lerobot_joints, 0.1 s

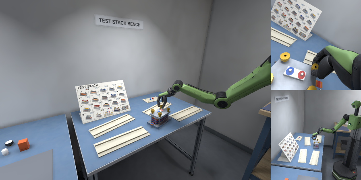R joints 30 16 78 -73 35, 643 -315 112, 8 10 -99, 81 -58 0, 17, tips 15 29 124, 25 59 126, 9 63 125, -10 41 57. Torso joints 790. Base. Camera 539 613 559, 31 -89 -32, -94 -33 1
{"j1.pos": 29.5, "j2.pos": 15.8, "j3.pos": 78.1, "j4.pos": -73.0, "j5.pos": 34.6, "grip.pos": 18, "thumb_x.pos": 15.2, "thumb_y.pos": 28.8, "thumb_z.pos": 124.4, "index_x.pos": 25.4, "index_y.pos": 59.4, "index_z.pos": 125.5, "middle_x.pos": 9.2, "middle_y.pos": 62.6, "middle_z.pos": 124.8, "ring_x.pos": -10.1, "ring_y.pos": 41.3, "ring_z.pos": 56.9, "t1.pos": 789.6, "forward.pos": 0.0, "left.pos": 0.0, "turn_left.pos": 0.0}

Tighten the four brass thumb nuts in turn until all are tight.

{"j1.pos": 26.8, "j2.pos": 16.6, "j3.pos": 80.8, "j4.pos": -71.2, "j5.pos": 47.2, "grip.pos": 2, "thumb_x.pos": 21.0, "thumb_y.pos": 67.9, "thumb_z.pos": 105.4, "index_x.pos": 20.9, "index_y.pos": 41.6, "index_z.pos": 117.4, "middle_x.pos": 5.3, "middle_y.pos": 42.4, "middle_z.pos": 115.4, "ring_x.pos": -10.1, "ring_y.pos": 42.6, "ring_z.pos": 55.8, "t1.pos": 789.6, "forward.pos": 0.0, "left.pos": 0.0, "turn_left.pos": 0.0}
